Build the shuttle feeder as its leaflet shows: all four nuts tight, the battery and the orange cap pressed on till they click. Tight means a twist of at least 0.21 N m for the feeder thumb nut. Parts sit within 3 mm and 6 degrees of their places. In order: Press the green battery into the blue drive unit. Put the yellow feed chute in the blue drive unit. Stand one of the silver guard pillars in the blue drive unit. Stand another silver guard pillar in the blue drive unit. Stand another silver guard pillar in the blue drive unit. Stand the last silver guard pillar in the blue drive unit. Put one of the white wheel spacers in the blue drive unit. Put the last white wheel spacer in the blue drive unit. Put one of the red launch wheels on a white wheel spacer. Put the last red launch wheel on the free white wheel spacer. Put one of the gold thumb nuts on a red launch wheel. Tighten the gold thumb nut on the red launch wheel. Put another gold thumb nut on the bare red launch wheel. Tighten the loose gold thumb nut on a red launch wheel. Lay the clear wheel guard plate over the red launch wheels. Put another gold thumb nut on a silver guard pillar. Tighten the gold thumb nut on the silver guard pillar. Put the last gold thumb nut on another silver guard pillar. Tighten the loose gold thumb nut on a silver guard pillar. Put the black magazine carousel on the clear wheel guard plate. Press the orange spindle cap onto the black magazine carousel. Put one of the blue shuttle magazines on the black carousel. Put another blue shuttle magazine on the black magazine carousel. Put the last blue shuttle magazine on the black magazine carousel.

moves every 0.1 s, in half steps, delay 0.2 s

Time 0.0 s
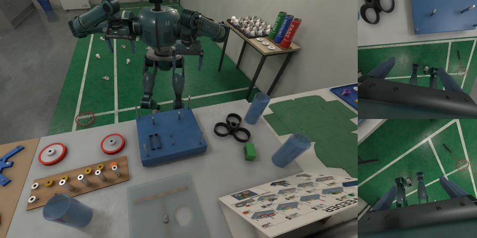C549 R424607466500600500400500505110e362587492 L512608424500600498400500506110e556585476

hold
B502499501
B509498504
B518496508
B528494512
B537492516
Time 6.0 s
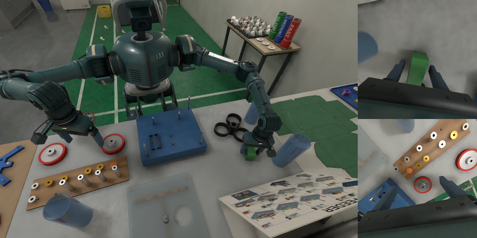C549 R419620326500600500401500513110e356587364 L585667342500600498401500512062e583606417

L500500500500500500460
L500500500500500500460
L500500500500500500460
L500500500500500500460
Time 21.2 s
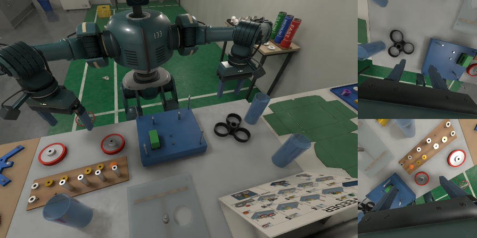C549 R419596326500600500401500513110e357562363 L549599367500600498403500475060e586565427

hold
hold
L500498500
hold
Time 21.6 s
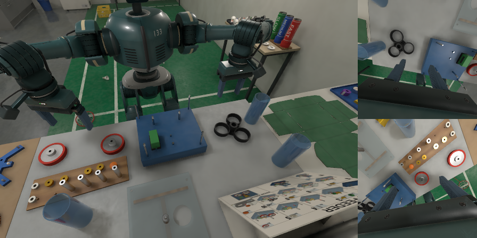C549 R419596326500600500401500513110e357562363 L549598367500600498403500475060e586564427

B502500500
B504500500
B506500500
B507500500
B508500500
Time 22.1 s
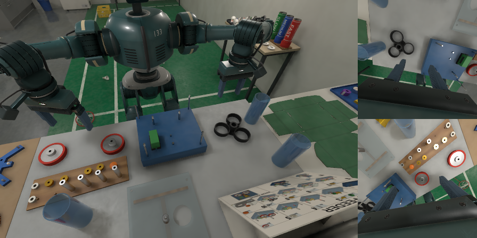C549 R419596325500600500401500513110e357562363 L549598366500600498403500475060e587564427

B509500500
B510500500
B510500500
B511500500
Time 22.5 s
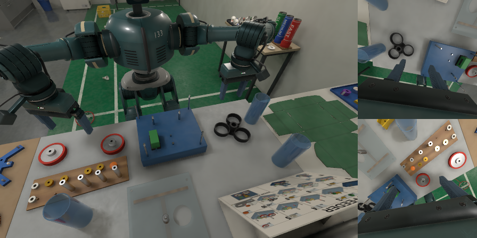C549 R420596322500600500401500513110e358562360 L550598362500600498403500475060e587564424

B511500500
B510500500
B509500500
B509500500
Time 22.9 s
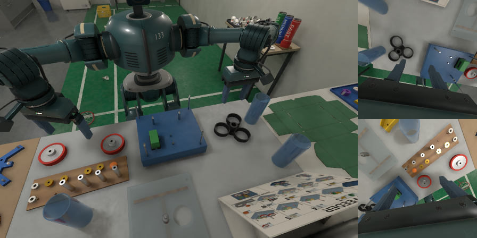C549 R421596318500600500401500513110e359562355 L551598359500600498403500475060e589564419

B508500500
B507500500
B505500500
B504500500
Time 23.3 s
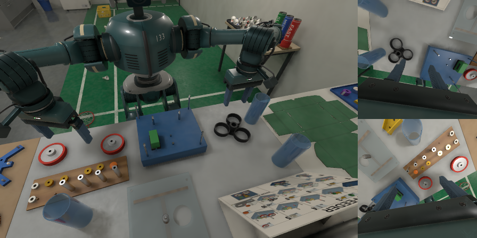C549 R423596314500600500401500513110e360562352 L552598354500600498403500475060e590564416

hold
hold
hold
hold
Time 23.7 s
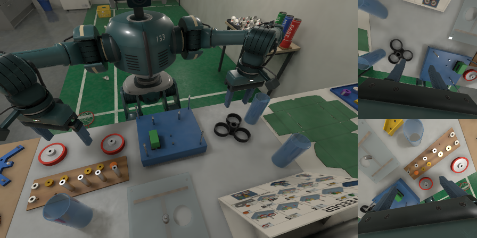C549 R423596313500600500401500513110e360562350 L553598353500600498403500475060e590564414

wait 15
B500500502
B499499506
B498499511
B498499514
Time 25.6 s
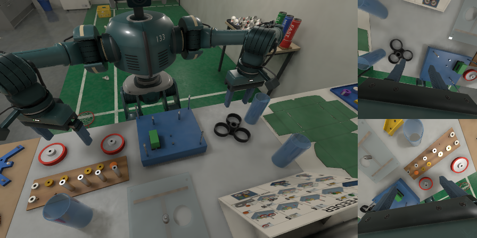C549 R423596313500600500401500513110e361562350 L553598353500600498403500475060e590564414

B498499515
B498499513
B498499510
B499499506
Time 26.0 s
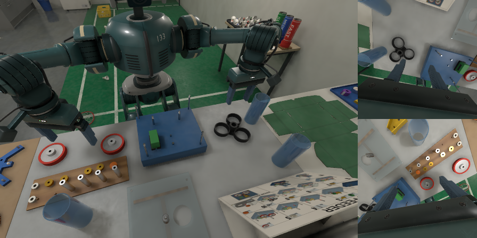C549 R427596312500600500400500509110e363562347 L555598358500600498404500471060e590564420

hold
hold
hold
hold
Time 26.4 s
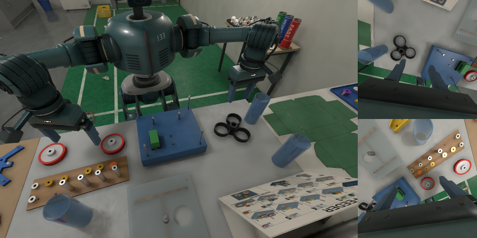C549 R429595312500600500400500507110e365562345 L556598360500600498405500469060e590564423

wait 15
B499500501
B491497511
B478491527
B467486541
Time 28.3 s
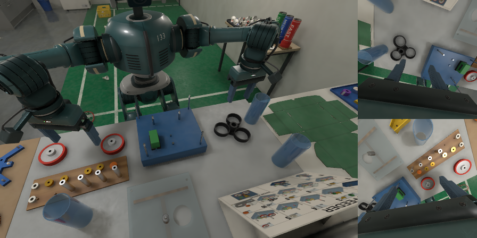C549 R429596312500600500400500507110e365562345 L556598360500600498405500469060e590564423

B466486542
B475490530
hold
B500499502
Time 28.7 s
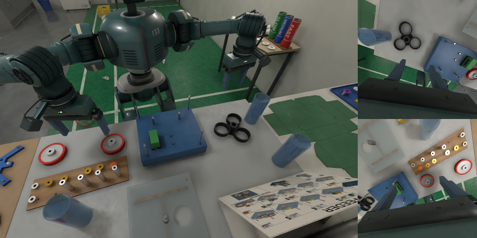C549 R434595320501600500400501496110e366562346 L554598382501600498409500459060e583564445

B503500501
B501500505
B500500507
B499499509
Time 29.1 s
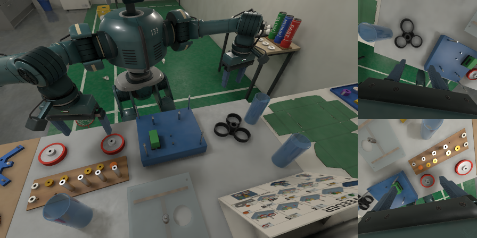C549 R435596320500600500400500495110e366562345 L555598383501600498409500458060e581564450

B499499510
B499499512
B499499513
B499498514
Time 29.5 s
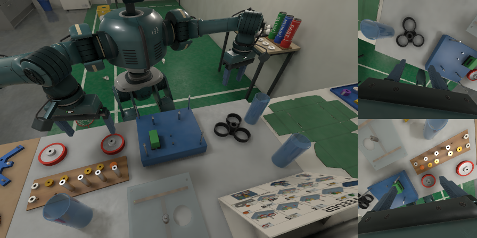C549 R438596320500600500400500492110e368562343 L556598386501600498411500455060e580564453

B500498515
B500498516
B499499517
B499499518
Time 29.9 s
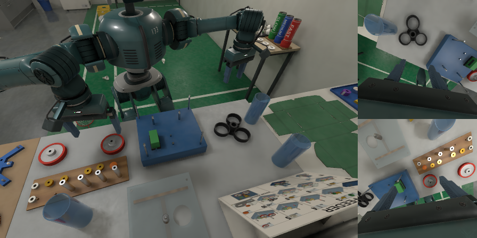C549 R442596319500600500401500488110e372562340 L558598391501600498413500452060e579564458

B499498518
B499498518
B499498518
B499499518
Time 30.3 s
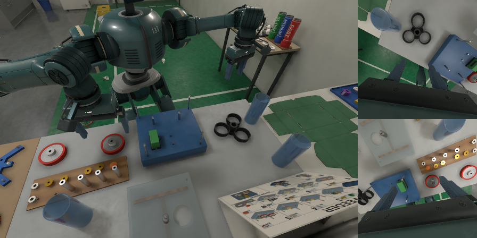C549 R449596319500600500401500483110e377562336 L560598396501600498415500447060e578564465

B499498518
B500498517
B500498516
B499499514
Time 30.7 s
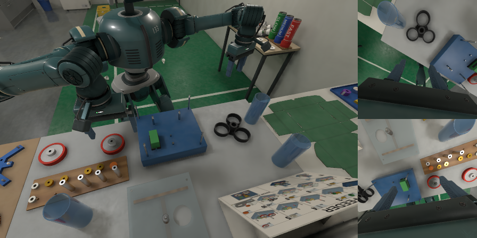C549 R455596319500600500403500478110e382562333 L562598402501600498418500443060e576564472

B499499513
B499499512
B500499511
B500499509
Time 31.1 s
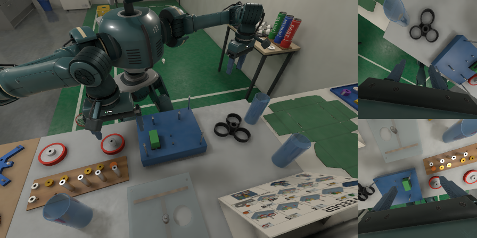C549 R459595320500600500404500474110e387562330 L563598407501600498421500439060e574564477

B500499508
B499499506
B500500504
hold
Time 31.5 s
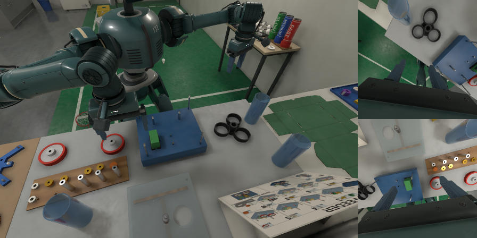C549 R462596320500600500404500471110e390562328 L564598410501600499422500437060e573564481

hold
hold
hold
hold
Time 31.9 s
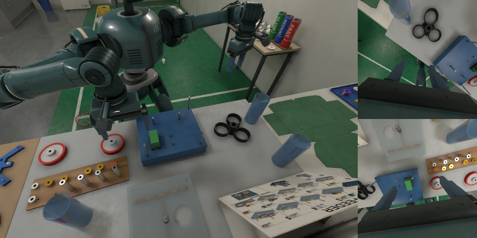C549 R463596320500600500404500471110e391562328 L564598410501600499422500437060e573564481

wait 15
R500500498500502500460
R496504490498506500460
R493510480496514502460
R487518468494522502460
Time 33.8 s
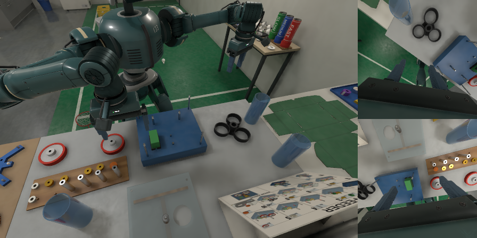C549 R463596320500600500404500471105e391562328 L564598410501600499422500437060e573564481

R482522461494528504460
R482524455492532504460
R486524454492532504460
R486524454492532504468
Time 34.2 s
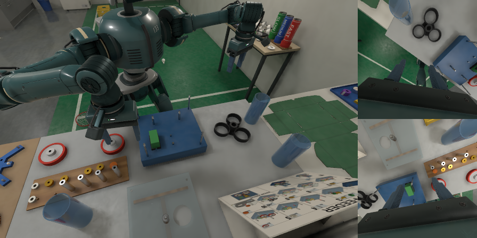C549 R461598315499600497402499482073e389563328 L564598410501600499422500437060e573564481

R484524457490532504500
R484522457490532504500
R484520457492532502500
R482520457492532502500
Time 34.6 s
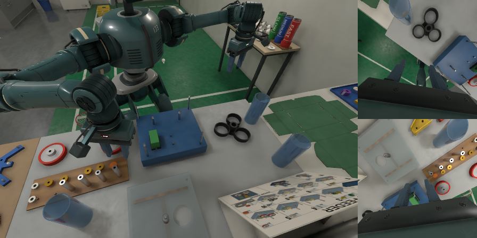C549 R458603305494600493400495506037e389565327 L564598410501600499422500437060e573564481

R480520457490532504500
R482522459490532504500
R484522459492532504500
R482524459492532504500
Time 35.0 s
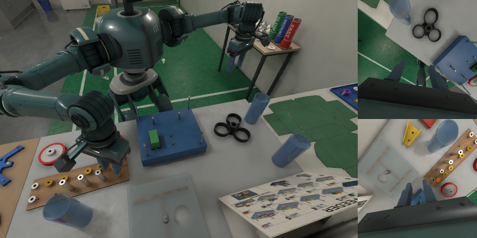C549 R454608296490599488405494530028e390566327 L564598410501600499422500437060e573564481

R482524459492532504500
R482522459492532504500e512498498
R482520459490532504500
R482518459490532502500
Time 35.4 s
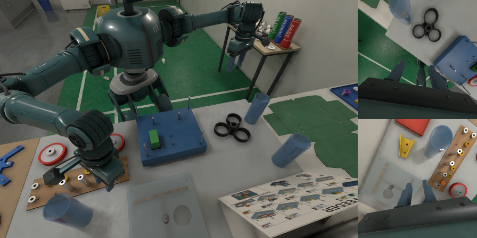C549 R450613287483598486415493552028e392568326 L564598410501600499422500437060e573564481

R482520457492532502500
R480526453492532504500
R478532451492532504500
R476538451490532504500
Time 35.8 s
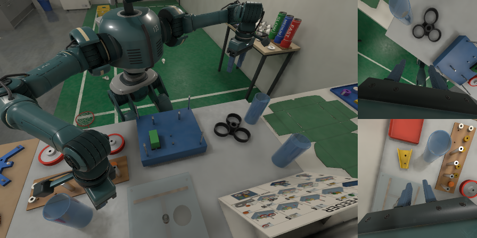C549 R446617277477596485432495573028e395568325 L564598410501600499422500437060e573564481

R478542455490532504500
R481544463492530504500
R483544469494526504500
R485548473494522504500
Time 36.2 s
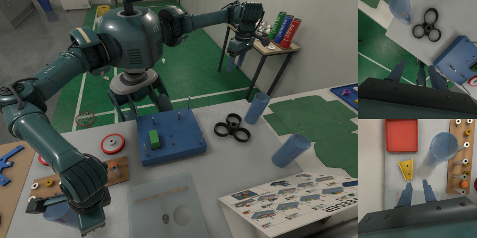C549 R442625267470594486451498587028e401571324 L564598410501600499422500437060e573564481

R485554475496518504500
R483572477498516504500
R481586479498514502500
R483572483498510502500
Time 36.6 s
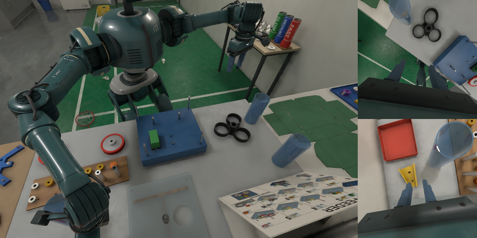C549 R438635261465593488467499594028e408576323 L564598410501600499422500437060e573564481

R490546488498506502500
R498520496
hold
hold
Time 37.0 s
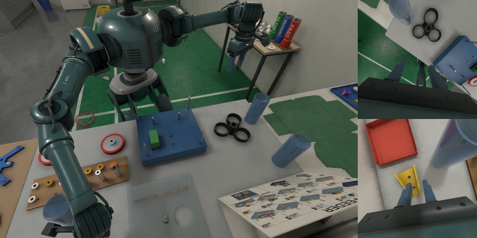C549 R435650257462592490475500597028e414584324 L564598410501600499422500437060e573564481

hold
R496510498
R492520496
R488534496
